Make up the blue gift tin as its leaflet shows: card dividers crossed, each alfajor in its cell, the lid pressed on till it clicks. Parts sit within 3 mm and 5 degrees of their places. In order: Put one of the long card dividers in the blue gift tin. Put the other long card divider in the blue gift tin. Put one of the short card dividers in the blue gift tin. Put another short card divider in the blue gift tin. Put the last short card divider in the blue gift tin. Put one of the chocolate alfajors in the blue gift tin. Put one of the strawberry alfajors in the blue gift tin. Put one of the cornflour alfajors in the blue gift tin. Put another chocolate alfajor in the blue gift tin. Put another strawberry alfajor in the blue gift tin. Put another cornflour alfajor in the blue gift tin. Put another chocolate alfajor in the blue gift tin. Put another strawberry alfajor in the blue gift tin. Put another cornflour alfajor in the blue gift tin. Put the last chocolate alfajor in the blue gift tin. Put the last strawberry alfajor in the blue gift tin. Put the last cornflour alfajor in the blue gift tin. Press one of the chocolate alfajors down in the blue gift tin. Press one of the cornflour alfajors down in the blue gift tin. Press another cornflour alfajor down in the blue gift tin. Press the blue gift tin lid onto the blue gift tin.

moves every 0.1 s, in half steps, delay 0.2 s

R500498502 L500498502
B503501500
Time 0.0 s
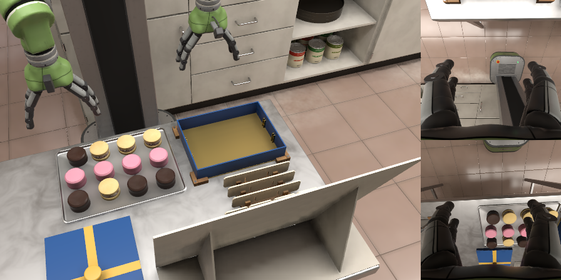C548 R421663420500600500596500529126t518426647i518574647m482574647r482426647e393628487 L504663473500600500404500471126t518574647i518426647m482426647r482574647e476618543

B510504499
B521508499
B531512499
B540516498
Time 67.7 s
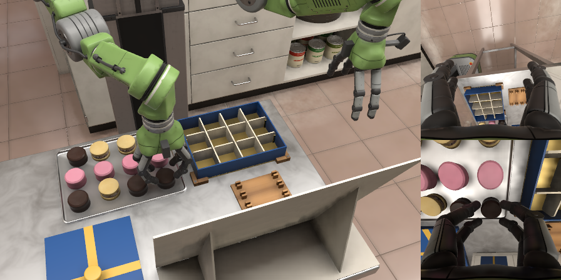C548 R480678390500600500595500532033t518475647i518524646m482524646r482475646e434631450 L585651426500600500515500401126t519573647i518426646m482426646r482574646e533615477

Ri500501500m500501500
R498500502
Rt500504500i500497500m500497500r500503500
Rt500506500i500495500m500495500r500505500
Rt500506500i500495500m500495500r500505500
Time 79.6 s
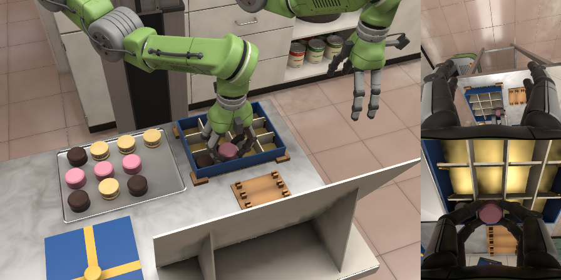C548 R516676404500600500595500532030t519477646i518522646m482523647r482476646e453629448 L584651426500600500515500401126t519573647i518426646m482426646r482574646e533615477

Ri500503501
hold
Ri500502501m500503500
hold
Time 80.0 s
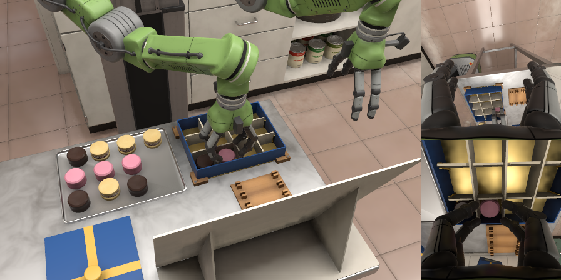C548 R516676404500600500595500532039t518472646i518527646m482527646r482473646e453629448 L584651426500600500515500401126t519573647i518426646m482426646r482574646e533615477

hold
R498490502i500502501m500502501
R493482503
R480482506m500499500
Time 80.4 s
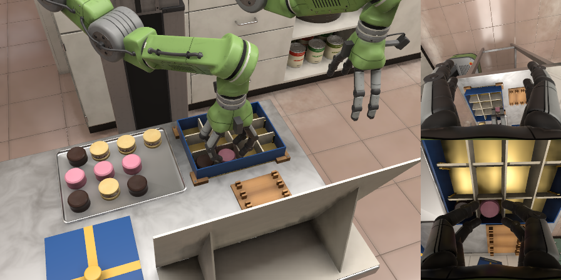C548 R515676404500600500595500532040t518472646i518528646m482529646r482472646e453629447 L584651426500600500515500401126t519573647i518426646m482426646r482574646e533615477

R465486513i500499500
R449486520
R436486523
R423492527
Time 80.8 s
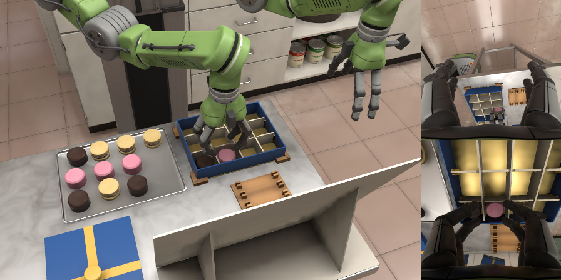C548 R511672406501600500595499532041t518472646i518529647m482529647r482472646e450629449 L585651426500600500515500401126t519573647i518426646m482426646r482574646e533615477

R414498531
R407502531
R406504531
R409504532
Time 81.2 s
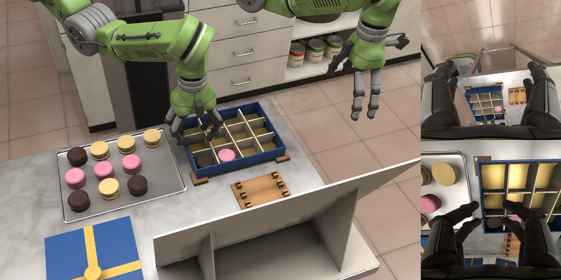C548 R494671412501600500595499532040t518472646i518528647m482528646r482472646e437631457 L584651426500600500515500401126t519573647i518426646m482426646r482574646e533615477

R418504530
R436502523
R452502516
R467502511
